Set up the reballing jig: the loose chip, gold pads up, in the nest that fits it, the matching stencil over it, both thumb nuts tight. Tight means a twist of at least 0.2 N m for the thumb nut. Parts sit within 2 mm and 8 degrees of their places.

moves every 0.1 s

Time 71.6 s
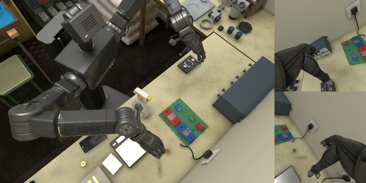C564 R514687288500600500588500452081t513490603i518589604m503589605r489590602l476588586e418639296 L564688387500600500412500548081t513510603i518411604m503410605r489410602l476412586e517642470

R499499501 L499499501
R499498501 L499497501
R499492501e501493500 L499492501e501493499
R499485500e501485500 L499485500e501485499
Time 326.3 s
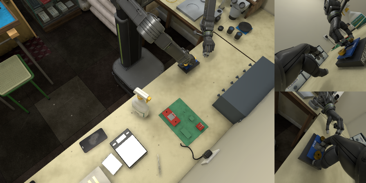C564 R579758426500600500582500557036t513515605i519563605m505564605r492534555l482533550e515657404 L611755441495571430505571571038t513486605i520435605m505436605r492466555l482467550e619703552

R500499501500462500500e504520501
R499499501500456500500e504528502 Le500499499
R498500500500456500500e505531504
R497500499500460500500e507532506
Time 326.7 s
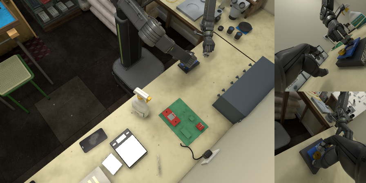C564 R579758426500600500546500589036t513515605i519563605m505564605r492534555l482533550e516664405 L611755441495571430505571571038t513486605i520435605m505436605r492466555l482467550e619703552

R498500499500466500500e507529507
R498499499500477500500 Le501500498
R498500500
hold
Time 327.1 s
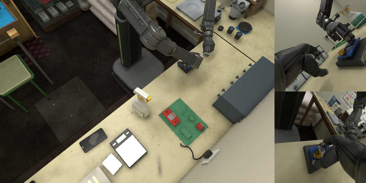C564 R579758425500600500516500599036t513515605i519563605m505564605r492534555l482533550e518671406 L611755441495571430505571571038t513486605i520435605m505436605r492466555l482467550e619703552

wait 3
R499499500
hold
R499499499
hold
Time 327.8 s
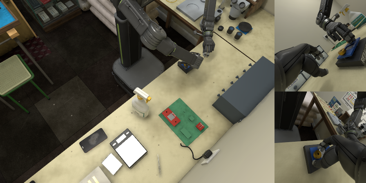C564 R579758425500600500515500599036t513515605i519563605m505564605r492534555l482533550e518672407 L611755441495571430505571571038t513486605i520435605m505436605r492466555l482467550e619703552

hold
hold
R498500501t500505500i500496500m500496500e498504500
R498500501500501500500m500495500
R498500501500502500500t500505500i500496500e495506498
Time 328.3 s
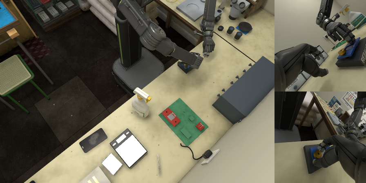C564 R579758425500600500516500599030t513518605i519560605m505561605r492534555l482533550e518672406 L611755441495571430505571571038t513486605i520435605m505436605r492466555l482467550e619703552

R498499501t500505500i500496500m500495500
R498499501500503500500t500505500i500496500m500495500
R498499501500504500500t500505500i500496500m500495500
R498499501500505500500t500502500i500496500m500495500
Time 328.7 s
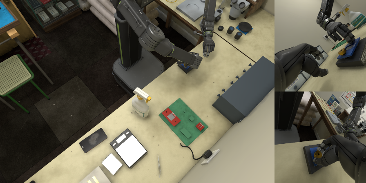C564 R579758426500600500520500598021t512522605i519556605m505555605r492534555l482533550e516673406 L611755441495571430505571571038t513486605i520435605m505436605r492466555l482467550e619703552

R498500501500506500500t500500499i500496500m500499500
R499500500500510500500t501507498i500498499m500498499
R499500500500515500500t502519494i499494498m500493497r500500498l500500499
R498500500500521500500t504529489i499489496m499488494l500500498
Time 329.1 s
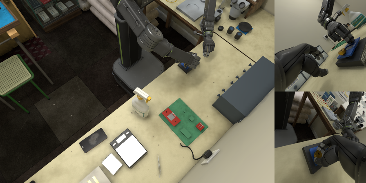C564 R579758426500600500533500594018t512523604i520555605m505554605r492534555l482533549e515672404 L611755441495571430505571571038t513486605i520435605m505436605r492466555l482467550e619703552

R498500501500526499500t504530488i498487496m499487494r500500497l501500498
R498500501500529499500i498486495l501500498
R499500501500531500500t506528488r500500498l501501498
R499500501500531500500r500500498l500500498
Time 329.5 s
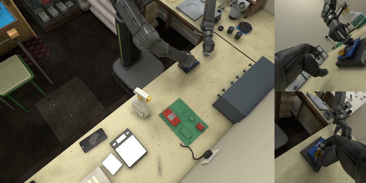C564 R579758425500600500563500577016t511525604i520554605m504553604r492534552l483534547e510668401 L611755441495571430505571571038t513486605i520435605m505436605r492466555l482467550e619703552

R500500500500530500500r500500498l500500498
R499500501500526500500
R499500501500521500500r500500498l500500498
R499500501500514500500
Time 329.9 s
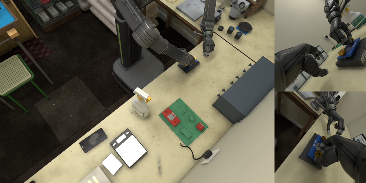C564 R579758425500600500584500555016t511525604i520554605m504553604r492534550l482533545e510662401 L611755441495571430505571571038t513486605i520435605m505436605r492466555l482467550e619703552

hold
Rr500501498l500501499
hold
hold
R499500501500506500500
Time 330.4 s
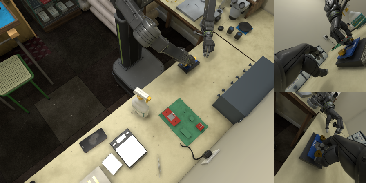C564 R579758425500600500586500552016t511525604i520554605m504553604r492535548l482534543e511660401 L611755441495571430505571571038t513486605i520435605m505436605r492466555l482467550e619703552

R499500501500513500500
R499500502500518500500
R499500501500521499500e510489506
R499500501499525500500e506492504
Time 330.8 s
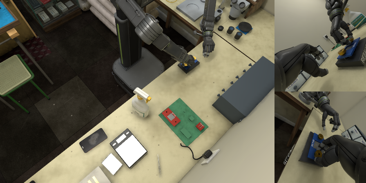C564 R579758425500600501594499535016t511525604i520554605m504553604r492535548l482534543e513657403 L611755441495571430505571571038t513486605i520435605m505436605r492466555l482467550e619703552

R498500501499528501500
R498500500499530501500
R499499500500531501500e502503501
R499499501500529500500e498509498
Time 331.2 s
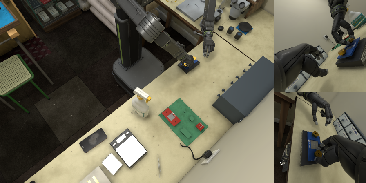C564 R579758425500600500600500501016t511525604i520554605m504553604r492535548l482534543e514656404 L611755441495571430505571571038t513486605i520435605m505436605r492466555l482467550e619703552

R499500501500525500500e496512497
R499500501500518500500t507528488m500489495r500501499l500501499e496513497 Le500499498
hold
Ri498485494
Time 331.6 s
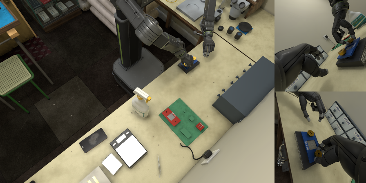C564 R579758425500600500597500477016t512525604i520554605m504552604r492535547l482535543e513659403 L611755441495571430505571571038t513486605i520435605m505436605r492466555l482467550e619703552

hold
hold
R499500502500506500500e499508499
R499499502500513500500e495515497
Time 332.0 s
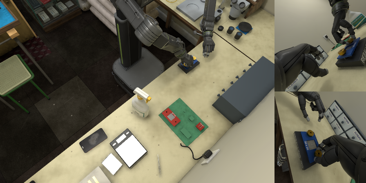C564 R579758425500600500597500475016t513525604i520554605m504552604r492536547l482535542e512660402 L611755441495571430505571571038t513486605i520435605m505436605r492466555l482467550e619703552

R499499502500520500500e492523496
R499499502500525500500e490530496
R499499501500529500500e494532499
R499499501500531500500
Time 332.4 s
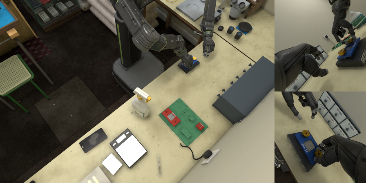C564 R579758425499600500586501449016t513525604i520555605m504552604r492536547l482535542e509669401 L611755441495571430505571571038t513486605i520435605m505436605r492466555l482467550e619703552

R499499501500532500500
R500499502499532500500t504527488i497484494r499501500e517512511
R500500501499531500500e520508513
R500500501499530500500
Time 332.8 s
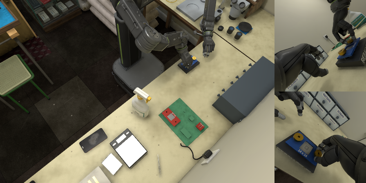C564 R579758425499600500561501421016t513525604i520555605m504552604r491536547l482535542e513674404 L611755441495571430505571571038t513486605i520435605m505436605r492466555l482467550e619703552

R500500501500526500500e518503512
R500500501500521500500e518498511
R500499501500514500500
hold
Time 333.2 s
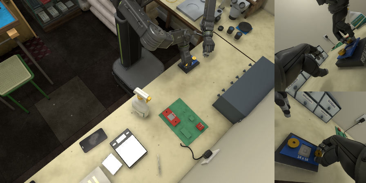C564 R579758425499600500538500408016t513525604i520555605m504552604r491536547l482535542e519674407 L611755441495571430505571571038t513486605i520435605m505436605r492466555l482467550e619703552

hold
hold
R500499500500499499500t503521493i498488496m501492497
Rt501507498i499496499m500497499
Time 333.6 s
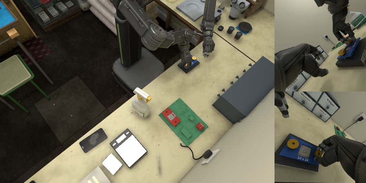C564 R579758425499600500537500407016t512525604i520555605m504552604r491536547l482535542e519674408 L611755441495571430505571571038t513486605i520435605m505436605r492466555l482467550e619703552

R500499500500498500500t500499500i500501500m500501500
R500500500500497500500t500499500
R499500500500497500500t500499500i500502500m500502500
R499500500500495500500t500499500i500502500m500502500
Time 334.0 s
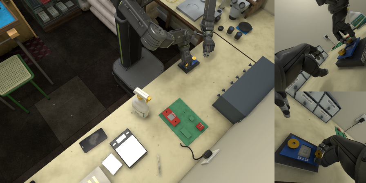C564 R579758425499600500540500408021t512522604i520557605m504554605r491536547l482535542e519674407 L611755441495571430505571571038t513486605i520435605m505436605r492466555l482467550e619703552

R499499500500488500500t501494500i500506500m500506500r500499501l500499501
R500499500500479500500t501491500i500507500m501509500r500500503l501498502e492490493
R499499500500469499500i500505500r500499504l500499503
R498499500500462500500t500497500l501498504e477492485
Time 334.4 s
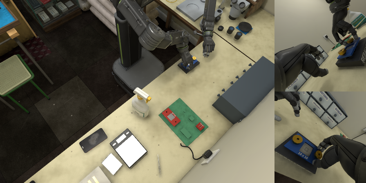C564 R579758425499600500558500419035t513515604i520563605m504562605r491536549l482534544e517671405 L611755441495571430505571571038t513486605i520435605m505436605r492466555l482467550e619703552

R498498500500456500500r501498504l500499505e467499482
R498498500501451500500e466500483
R498499499501447499500r500499503l500500503e468496485
R498500499501444499500e479490490
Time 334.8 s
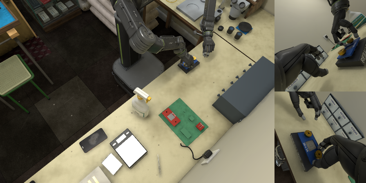C564 R579758425499600500596501471036t513515604i520563605m505564605r492534554l482533549e506670400 L611755441495571430505571571038t513486605i520435605m505436605r492466555l482467550e619703552

R499499500501442499500r500500502
R500498501501443499500
R501497500501454498500r500500501
R501497499500468498500
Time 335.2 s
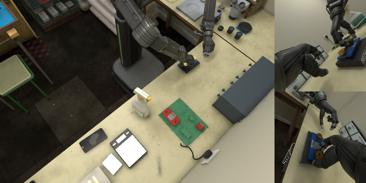C564 R579758426500600500595500532036t513515604i520563605m505564605r492534555l482533550e510660401 L611755441495571430505571571038t513486605i520435605m505436605r492466555l482467550e619703552

R500497499501478499500e518488510
R498499500500482500500e509497505
R497500500500482502500
R497501500500483501500
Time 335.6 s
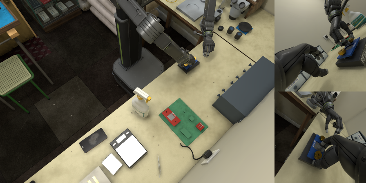C564 R579758426501600500586500551036t513515604i520563605m505564605r492534555l482533550e514657404 L611755441495571430505571571038t513486605i520435605m505436605r492466555l482467550e619702552

R499500500500477500500e506508503
R500499501500466500500e504515502
R500499501500458500500e504525502 Le501500499
R498499500500455500500e505531503
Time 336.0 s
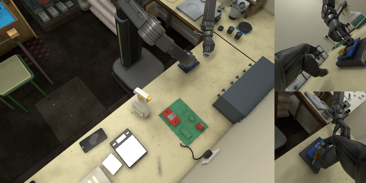C564 R579758426500600501556499583036t513515604i520563605m505564605r492534555l482533550e516661404 L611755441495571430505571571038t513486605i520435605m505436605r492466555l482467550e619703552

R497499498500458500500e504532504
R497499499500464500500e507530506
R498499500500473500500
R499499500499484500500e506513506
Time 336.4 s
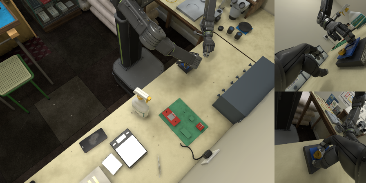C564 R579758426500600501521499598036t513515604i520563605m505564605r492534555l482533550e517670406 L611755441495571430505571571038t513486605i520435605m505436605r492466555l482467550e620703552

hold
hold
hold
hold
R499499501500501500500t500505500i500496500m501496500
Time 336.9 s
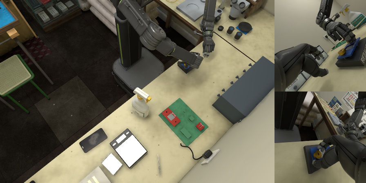C564 R579758426500600500515500599036t513515604i520563605m505564605r492534555l482533550e518672406 L611755441495571430505571571038t513486605i520435605m505436605r492466555l482467550e619702551

R499500500
R499500500500502500500i500496500
R499500500500503500500t500504500i500496500m500496500
R499500500500503500500t500504500
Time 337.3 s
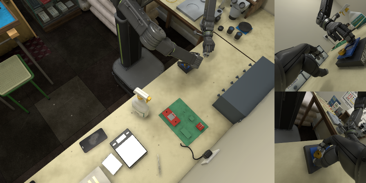C564 R579758426500600500517500599027t513520604i520559605m506560605r492534555l482533550e518672406 L611755441495571430505571571038t513486605i520435605m505436605r492466555l482467550e619702551

R499499500500504500500i500496500m500496500
R499499500500505500500t500504500i500496500m500496500
R498499500500506500500t500499500i500498501m500496501
R498499500500511500500i500501500m500496501
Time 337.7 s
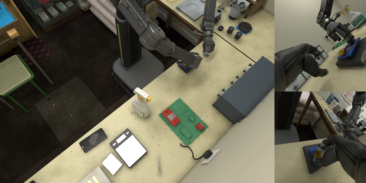C564 R579758426500600500522500597021t513522605i520556605m506555605r492534555l482533550e517671406 L611755441495571430505571571038t513486605i520435605m505436605r492466555l482467550e619702551

R498500500500516500500t500506498i499498499m500499499
R498500500500523500500t501518495i499492497m499494496r500500498l500500499
R498500500500528499500t503527490i498487496m499489494l501500498
R499500500500531499500t503521493i499490497m499491496r500500497
